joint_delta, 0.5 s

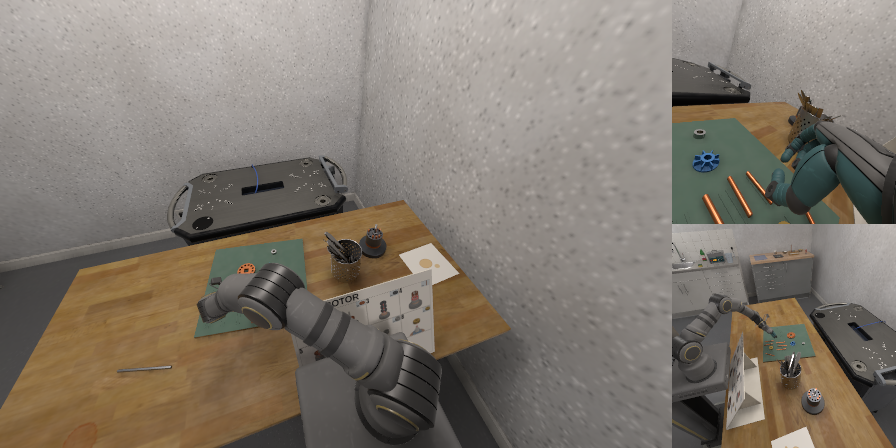R joints -47 61 4 79 117 -74 -11, 486 242 115, 47 -12 -87, 23 -94 26, 5, tips 15 27 91, 15 52 92, 5 36 62. Torso joints 592. Base. Camera 17 136 817, 67 -21 -71, -30 -95 0

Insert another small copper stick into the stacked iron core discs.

R440639582298651382652499t500500500i500500500m500500499 B500500500
